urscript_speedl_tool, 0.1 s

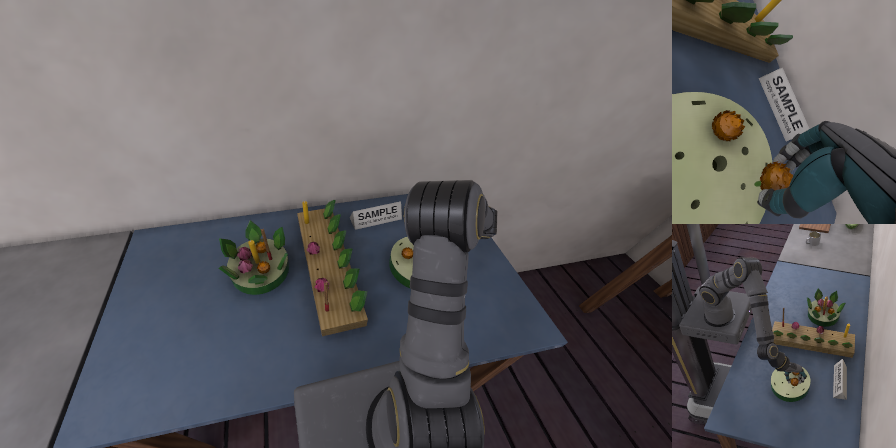R 280 648 537, 17 98 12, -55 -1 84, 28, tips 13 17 105, 18 58 105, 3 59 106. Base. Camera 743, 0 74 68, 100 0 0

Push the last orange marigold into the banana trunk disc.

speedl(in_tool([0.000, 0.000, 0.000, 0.00, 0.00, 0.00]), a=5)
rq_move(212)
set_thumb([0.000, 0.000, 0.000])
set_index([0.000, 0.000, 0.000])
set_middle([0.000, 0.000, 0.000])
set_base([0.000, 0.000, 0.00])
